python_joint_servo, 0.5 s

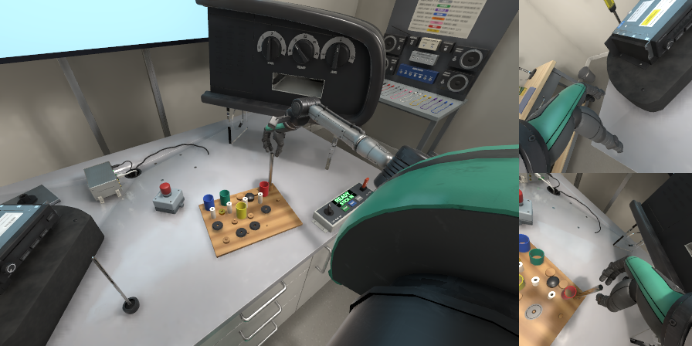R joints 34 60 -20 65 66 -57 -9, 546 -555 956, -1 0 -100, 100 -7 -1, 24, tips 15 27 125, 24 66 125, 6 67 126, -10 40 66, -21 39 59. L joints 9 29 -12 121 1 -97 52, 449 280 947, -1 0 -100, -82 -57 1, 96, tips 15 12 123, 21 -106 124, 4 -106 125, -13 -107 122, -28 -104 102. Torso joints 344. Base. Head -42 38. Camera 81 -58 1412, 56 -53 -64, -67 -74 3
right.servo_j([0.591, 1.048, -0.344, 1.142, 1.158, -0.986, -0.164])
right.gripper.move(0.024)
right.move_thumb(0.015, 0.027, 0.125)
right.move_index(0.024, 0.066, 0.125)
right.move_middle(0.006, 0.067, 0.126)
right.move_ring(-0.010, 0.040, 0.066)
right.move_little(-0.021, 0.039, 0.059)
left.servo_j([0.158, 0.501, -0.213, 2.109, 0.026, -1.700, 0.906])
left.gripper.move(0.096)
left.move_thumb(0.015, 0.012, 0.123)
left.move_index(0.021, -0.106, 0.124)
left.move_middle(0.004, -0.106, 0.125)
left.move_ring(-0.013, -0.107, 0.122)
left.move_little(-0.028, -0.104, 0.102)
torso.move(0.344)
base.move(0.000, 0.000, 0.000)
head.move(-0.732, 0.661)

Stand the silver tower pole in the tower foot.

right.servo_j([0.572, 1.032, -0.347, 1.130, 1.151, -0.955, -0.167])
right.gripper.move(0.019)
right.move_thumb(0.015, 0.031, 0.125)
right.move_index(0.024, 0.064, 0.125)
right.move_middle(0.006, 0.063, 0.126)
right.move_ring(-0.010, 0.040, 0.065)
right.move_little(-0.021, 0.039, 0.060)
